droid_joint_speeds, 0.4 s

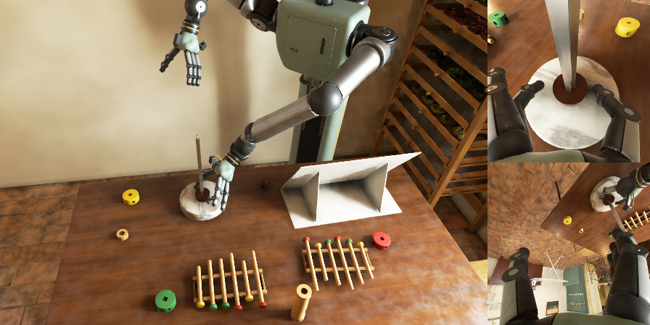R joints 148 57 -125 125 -72 6 64, 533 -294 404, 50 0 -87, 0 100 0, 126, tips 0 -75 145, 23 74 147, 0 74 147, -23 74 147. L joints 85 0 -131 80 -20 -48 -133, 674 -77 56, 79 -21 -57, -33 -94 -11, 78, tips 0 48 145, 23 -96 135, 0 -47 147, -23 -98 133. Torso joints 731. Base. Camera 1317 547 1036, -60 -42 -68, -59 81 2

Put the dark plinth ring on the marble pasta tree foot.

[0.00, 0.00, 0.00, 0.00, 0.00, 0.00, 0.00, 0.00, 0.000, 0.000, 0.000, 0.000, 0.000, 0.000, 0.000, 0.000, 0.000, 0.000, 0.000, 0.000, 0.04, 0.06, 0.01, 0.16, -0.03, -0.08, 0.03, 0.29, 0.000, 0.004, -0.001, 0.000, -0.005, -0.003, 0.000, 0.000, 0.000, 0.000, 0.000, 0.000, 0.000, 0.000, 0.000, 0.000]
